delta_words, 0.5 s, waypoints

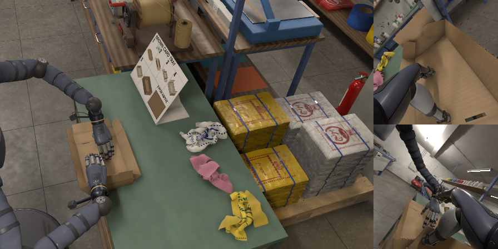R -249 1282 940, -21 71 67, -20 -70 68, 96, tips 15 -9 123, 21 106 124, 4 106 125, -12 107 122, -28 105 102. L -252 1415 1161, 3 100 -3, -44 4 90, 96, tips 16 12 122, 21 -106 124, 4 -106 126, -13 -107 122, -28 -104 102. Base. Camera 2270, 8 72 69, 99 -11 0

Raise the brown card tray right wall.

R right 30 down 5 near 70 tipaway 0t501502500i500500500m500500500r500499500l500500500 L left 5 down 18 away 1 tipleft 1 close 7t503496501i500500500m501507501l500500500 B500500500
